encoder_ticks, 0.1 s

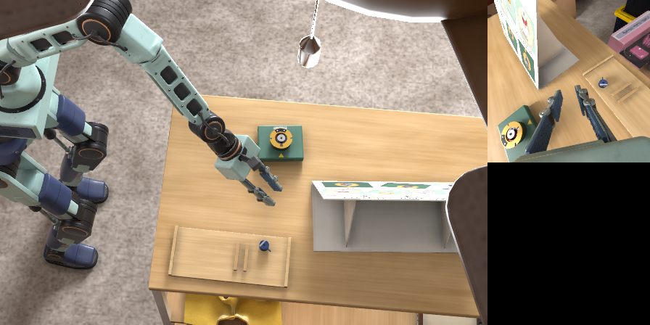R joints 2 46 -15 100 -54 -4 -113, 683 -180 925, 57 -22 -79, -35 -94 1, 32. Torso joints 405. Camera 655 -930 2807, -2 40 -92, 100 9 1
2070,2568,1874,3189,1432,2000,758,32,405

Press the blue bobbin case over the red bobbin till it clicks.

2257,2572,1951,3188,1219,1845,688,51,406
